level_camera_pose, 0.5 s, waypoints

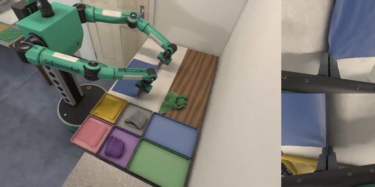R -16 977 753, -41 91 -9, 85 34 -39, 2. L 161 975 1067, -34 93 16, -84 -38 39, 2. Base. Camera 1013, 0 79 61, 100 0 0
R496744438459591491585534461002 L540744517466593516416462539002 B500500500

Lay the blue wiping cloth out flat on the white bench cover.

R496745438458590491585535461023 L542745517464592516417461539024
